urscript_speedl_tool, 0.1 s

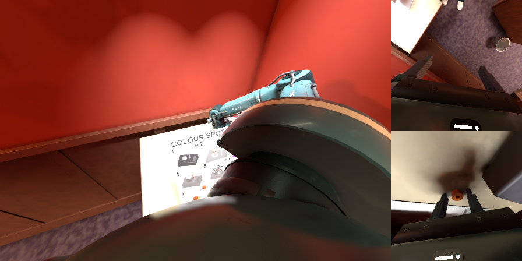R 146 567 459, 22 96 -19, 69 -1 72, 44. L -417 94 52, 0 100 0, -64 0 -77, 110. Base. Head -50 44. Camera 584, 0 70 72, 100 0 0

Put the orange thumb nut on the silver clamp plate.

speedl(in_tool([-0.006, 0.007, 0.002, 0.00, 0.00, 0.00]), a=5) # right
rq_move(247) # right
speedl(in_tool([0.000, 0.000, 0.000, 0.00, 0.00, 0.00]), a=5) # left
rq_move(0) # left
set_base([0.000, 0.000, 0.00])
set_head([0.00, 0.00])
